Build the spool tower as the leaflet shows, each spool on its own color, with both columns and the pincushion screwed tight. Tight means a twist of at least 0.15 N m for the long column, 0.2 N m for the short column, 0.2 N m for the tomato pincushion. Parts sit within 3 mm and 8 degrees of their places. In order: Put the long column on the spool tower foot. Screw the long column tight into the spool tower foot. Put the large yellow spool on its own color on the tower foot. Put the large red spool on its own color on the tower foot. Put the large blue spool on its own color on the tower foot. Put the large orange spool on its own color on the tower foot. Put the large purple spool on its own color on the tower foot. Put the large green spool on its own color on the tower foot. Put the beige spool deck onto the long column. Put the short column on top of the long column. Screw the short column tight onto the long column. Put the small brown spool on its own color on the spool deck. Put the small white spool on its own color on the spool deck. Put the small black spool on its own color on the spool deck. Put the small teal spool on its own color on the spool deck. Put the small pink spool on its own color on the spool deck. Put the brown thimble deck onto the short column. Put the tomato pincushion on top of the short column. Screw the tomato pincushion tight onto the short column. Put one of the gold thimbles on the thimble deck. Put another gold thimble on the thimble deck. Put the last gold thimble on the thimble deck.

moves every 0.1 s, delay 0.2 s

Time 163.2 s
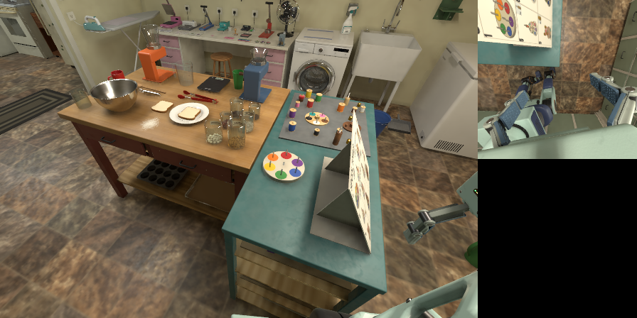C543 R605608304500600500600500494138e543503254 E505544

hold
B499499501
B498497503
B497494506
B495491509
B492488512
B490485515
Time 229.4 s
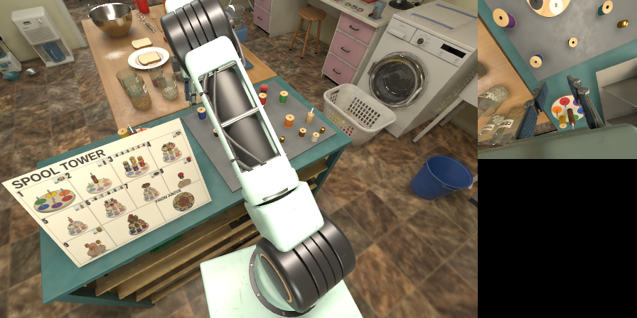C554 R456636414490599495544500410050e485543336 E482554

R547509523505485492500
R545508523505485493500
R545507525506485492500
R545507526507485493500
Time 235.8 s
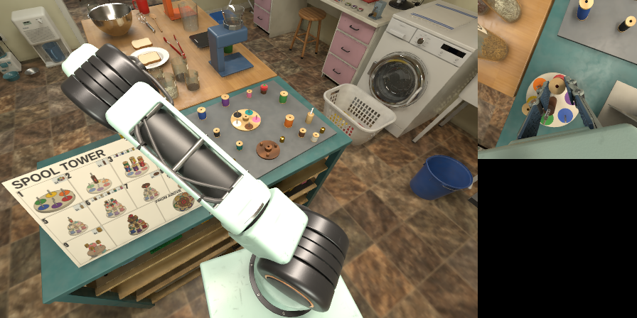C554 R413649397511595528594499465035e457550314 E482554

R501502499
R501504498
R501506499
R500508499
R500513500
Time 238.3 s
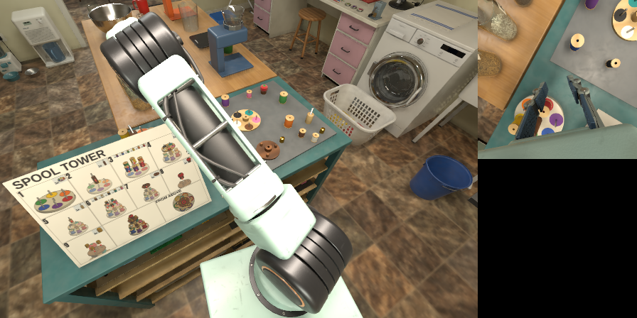C554 R435647412506597523598499480050e468544324 E482554

R539505529497492501500
R535508525498494500500
R524512518499497500500
R511512509
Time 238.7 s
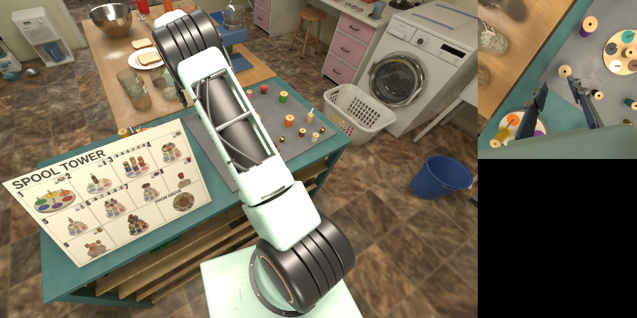C554 R453649426502598518600499492050e481548336 E482554

R504508503
hold
hold
hold
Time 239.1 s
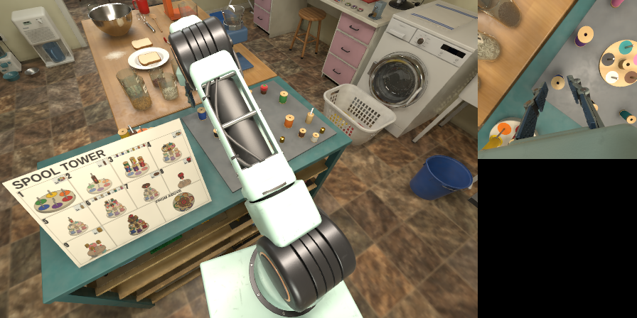C554 R458653430502598518600500494050e484552341 E482554

R499511499
R500521499
R500524499
R500519500500500500477
R499512499
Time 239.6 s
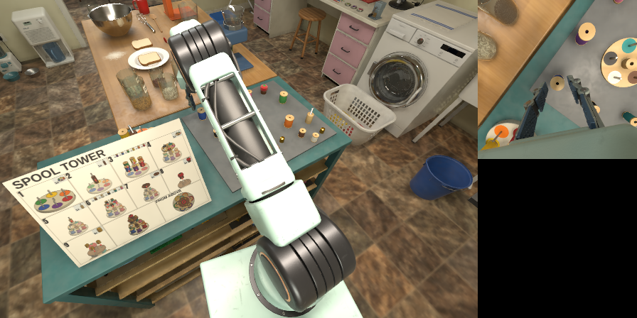C554 R458657430502598518600499494050e484554342 E482554

hold
R499500500
R500499500
R500493500
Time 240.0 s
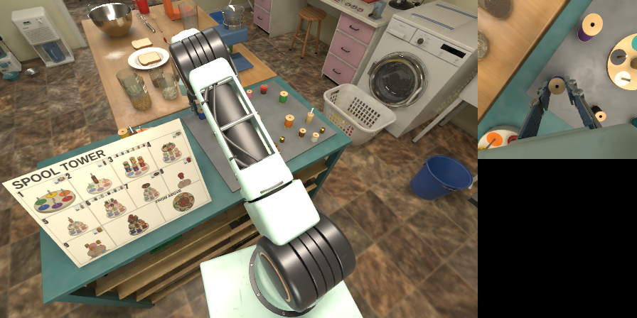C554 R457663429502598518600499494033e483556342 E482554

R500485498
R496481491
R492482484
R491486483
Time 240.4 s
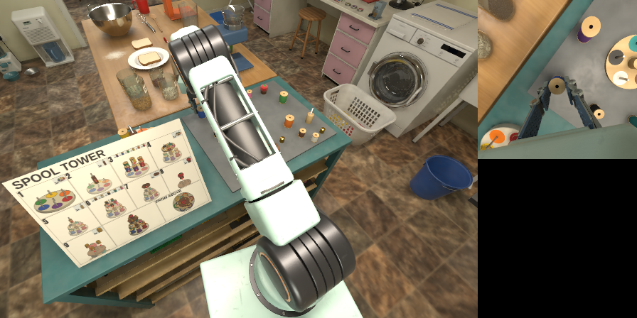C554 R457659429502598518600499494033e483552340 E482554

R493492486
R496497492
hold
hold
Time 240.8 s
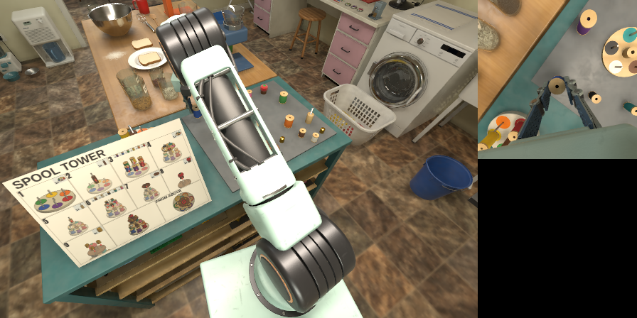C554 R454654422502598518600499494033e482546336 E482554

hold
R494497490
R488495478500499500500
R482493468
